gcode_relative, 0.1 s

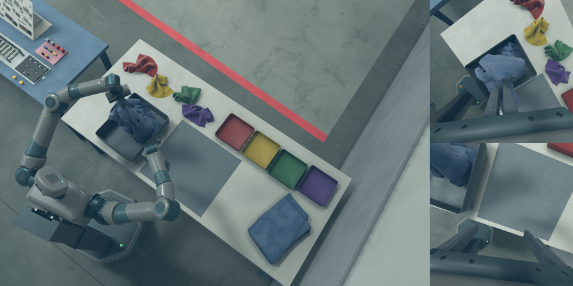R 445 -342 1082, 0 0 -100, 0 -100 0, 128. L 658 -18 1200, -1 0 -100, 81 -59 0, 8. Base. Camera 57 -792 2976, 33 10 -94, 42 -91 5

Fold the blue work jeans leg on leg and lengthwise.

T2 G91 G1 X0.3 Y0.5 Z13.8 A0.0 B0.0 C0.0 S4.5
